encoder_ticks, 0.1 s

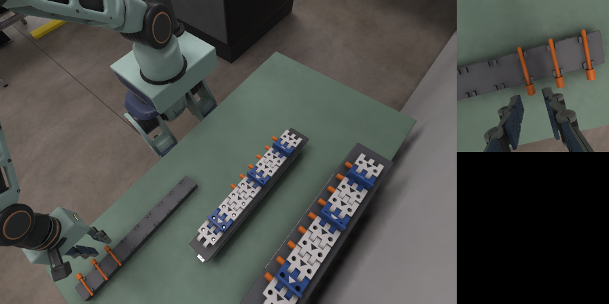R joints 76 43 15 96 -15 43 -55, 253 -479 68, 0 0 -100, 2 -100 0, 30. Torso joints 380. Base. Camera 598 -273 708, -36 30 -88, 74 66 -8
2911,2532,2217,3137,1881,2542,1422,30,380,0,0,2048

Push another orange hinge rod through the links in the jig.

2905,2542,2213,3139,1878,2530,1427,30,380,0,0,2048
